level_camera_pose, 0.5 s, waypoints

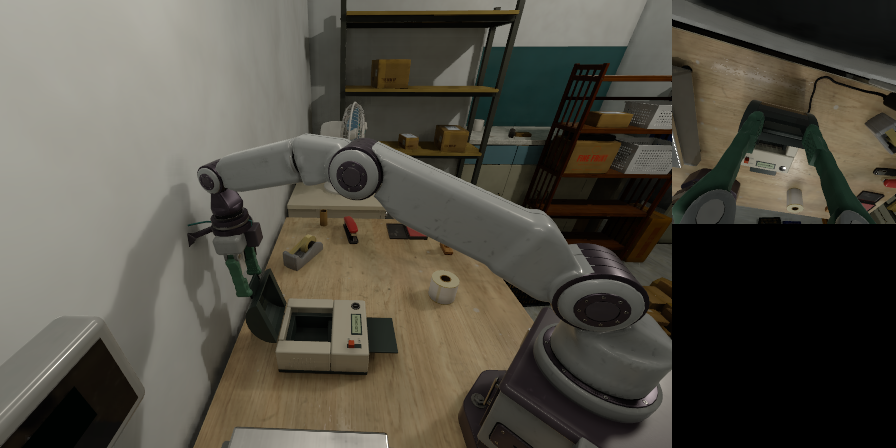R -177 373 431, 7 100 0, 3 0 100, 50. Camera 572, 0 50 87, 100 0 0
R456593358507600500503500600050

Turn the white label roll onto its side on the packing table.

R456593358507600500503500600062
